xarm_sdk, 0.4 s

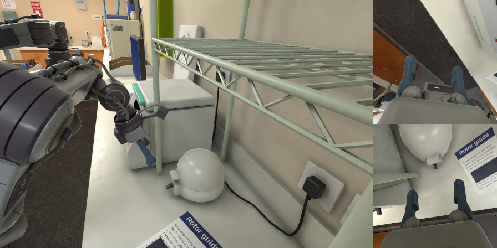R 360 -274 176, 31 -22 -93, -58 -81 0, 72. L 392 164 273, 0 0 -100, 0 -100 0, 72. Base. Camera 58 -596 484, 74 49 -46, 56 -83 4
right.set_servo_cartesian([360.4, -274.0, 176.2, -179.9, -22.0, -35.7])
right.set_gripper_position(850)
left.set_servo_cartesian([392.1, 163.9, 273.4, 180.0, 0.0, 0.0])
left.set_gripper_position(850)
base.move(0.0, 0.0, 0.0)

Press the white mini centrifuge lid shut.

finish()
